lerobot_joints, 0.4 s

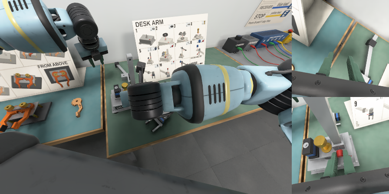R joints 126 6 -93 116 -134 81 -93, 470 108 83, 62 33 -71, 46 -89 -1, 15. L joints 141 48 -104 96 77 -90 93, 608 343 114, 29 30 -91, 72 -69 0, 34. Torso joints 306. Base. Head 11 52. Camera 219 14 398, 61 12 -79, 19 -98 0
{"right_j1.pos": 125.9, "right_j2.pos": 6.5, "right_j3.pos": -93.3, "right_j4.pos": 116.0, "right_j5.pos": -134.1, "right_j6.pos": 81.4, "right_j7.pos": -92.7, "right_grip.pos": 13, "left_j1.pos": 141.3, "left_j2.pos": 48.5, "left_j3.pos": -103.8, "left_j4.pos": 96.4, "left_j5.pos": 76.6, "left_j6.pos": -89.6, "left_j7.pos": 92.9, "left_grip.pos": 31, "t1.pos": 306.2, "forward.pos": 0.0, "left.pos": 0.0, "turn_left.pos": 0.0, "pan.pos": 11.1, "tilt.pos": 51.8}

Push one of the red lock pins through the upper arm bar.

{"right_j1.pos": 125.8, "right_j2.pos": 6.1, "right_j3.pos": -93.3, "right_j4.pos": 114.1, "right_j5.pos": -134.1, "right_j6.pos": 80.3, "right_j7.pos": -93.9, "right_grip.pos": 0, "left_j1.pos": 141.2, "left_j2.pos": 48.5, "left_j3.pos": -103.8, "left_j4.pos": 96.3, "left_j5.pos": 76.6, "left_j6.pos": -89.5, "left_j7.pos": 92.8, "left_grip.pos": 31, "t1.pos": 306.2, "forward.pos": 0.0, "left.pos": 0.0, "turn_left.pos": 0.0, "pan.pos": 11.0, "tilt.pos": 51.8}
